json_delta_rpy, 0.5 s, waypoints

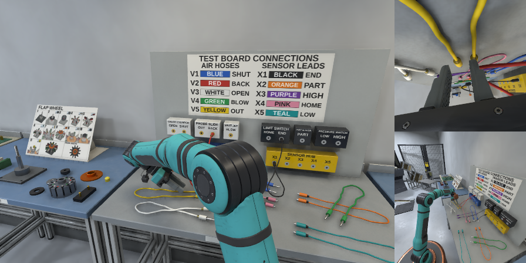R 639 351 41, 4 -77 -64, 100 5 0, 26. Base. Camera -167 163 563, 93 14 -33, 14 -99 -1

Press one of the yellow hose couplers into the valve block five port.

{"arm": {"position": {"x": 22.4, "y": 5.0, "z": -16.7}, "rotation": {"roll": 0.0, "pitch": 0.1, "yaw": 0.0}, "grip": 0.22}}
